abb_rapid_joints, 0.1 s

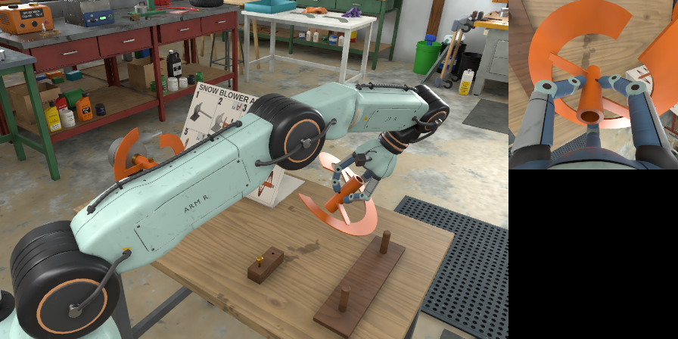R joints 15 55 37 23 102 -73, 577 -64 184, -28 43 -86, 57 79 22, 22, tips 0 -20 145, 15 9 144, -17 10 145. Torso joints 255. Base. Camera -154 -451 694, 64 59 -49, 68 -73 2
MoveAbsJ [14.8,55.2,37.3,22.9,102.0,-72.5], vmax, fine, tool0;
g_MoveTo 22.1;
Set_thumb [0.0,-19.9,145.2];
Set_index [14.8,8.8,144.4];
Set_middle [-17.5,9.6,145.5];
Set_torso [255.0];
Set_base [0.0,0.0,0.0];

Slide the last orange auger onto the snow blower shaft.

MoveAbsJ [15.5,52.7,45.6,29.4,102.0,-69.5], vmax, fine, tool0;
g_MoveTo 7.5;
Set_thumb [0.0,5.3,130.7];
Set_index [-14.4,-7.5,122.5];
Set_middle [15.1,-9.0,120.5];
Set_base [-0.2,0.2,0.0];
